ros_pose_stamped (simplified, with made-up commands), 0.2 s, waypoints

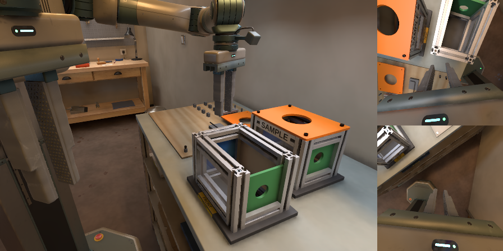R 466 -281 273, 0 0 -100, 0 -100 0, 20. L 573 183 204, 0 0 -100, -43 -90 0, 36. Base. Camera 671 -416 422, -30 86 -41, 95 32 -3
right_pose: {position: {x: 0.4662, y: -0.2806, z: 0.2730}, orientation: {x: -1.000, y: 0.000, z: 0.000, w: 0.001}}
right_gripper: {position: 0.0198}
left_pose: {position: {x: 0.5730, y: 0.1827, z: 0.2038}, orientation: {x: 0.975, y: -0.221, z: 0.003, w: 0.001}}
left_gripper: {position: 0.0363}
base: {forward: 0.0000, left: 0.0000, turn_left: 0.000}

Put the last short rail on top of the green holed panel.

right_pose: {position: {x: 0.4662, y: -0.2802, z: 0.2730}, orientation: {x: -1.000, y: -0.001, z: 0.000, w: 0.000}}
left_pose: {position: {x: 0.5649, y: 0.2456, z: 0.1890}, orientation: {x: 0.992, y: -0.126, z: -0.002, w: -0.003}}
